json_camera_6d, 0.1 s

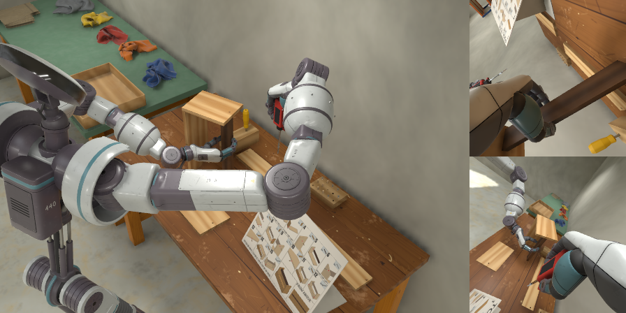R 160 -137 1668, 3 76 65, -59 -51 62, 35, tips 21 30 153, 29 85 154, 5 86 154. L -42 -65 2018, 53 -57 63, -85 -34 41, 43, tips 21 -31 153, 30 -95 154, 5 -95 154. Base. Camera 1500, -1 -75 -66
{"right": {"position": [0.160, -0.137, 1.668], "rotation": [-0.804, 0.406, -0.434, -0.593, -0.509, 0.623], "gripper": 0.035, "thumb": [0.021, 0.030, 0.153], "index": [0.029, 0.085, 0.154], "middle": [0.005, 0.086, 0.154]}, "left": {"position": [-0.042, -0.065, 2.018], "rotation": [0.017, 0.751, 0.660, -0.848, -0.339, 0.408], "gripper": 0.043, "thumb": [0.021, -0.031, 0.153], "index": [0.030, -0.095, 0.154], "middle": [0.005, -0.095, 0.154]}, "base": [0.000, 0.000, 0.000]}

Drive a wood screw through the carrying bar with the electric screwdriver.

{"right": {"position": [0.124, -0.178, 1.683], "rotation": [-0.756, 0.447, -0.478, -0.653, -0.470, 0.593], "gripper": 0.020, "thumb": [0.027, 0.077, 0.134], "index": [0.029, 0.054, 0.142], "middle": [0.006, 0.069, 0.148]}, "left": {"position": [-0.042, -0.064, 2.019], "rotation": [0.013, 0.751, 0.660, -0.847, -0.343, 0.407], "gripper": 0.028, "thumb": [0.027, -0.078, 0.134], "index": [0.029, -0.062, 0.146], "middle": [0.007, -0.078, 0.150]}, "base": [0.000, 0.000, 0.000]}
